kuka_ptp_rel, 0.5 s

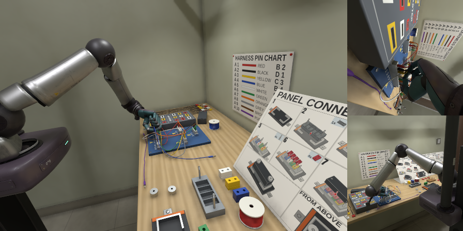R joints -30 66 35 86 -90 95 81, 476 240 61, 0 -83 -56, 100 0 0, 0, tips 17 41 106, 19 57 107, 6 45 63, -10 43 56, -22 42 51. Torso joints 664. Base. Camera 482 -495 405, 13 93 -35, 98 -18 -12

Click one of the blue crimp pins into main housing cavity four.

PTP_REL {A1 0.58, A2 0.19, A3 -0.81, A4 0.70, A5 -0.41, A6 -1.08, A7 0.57}
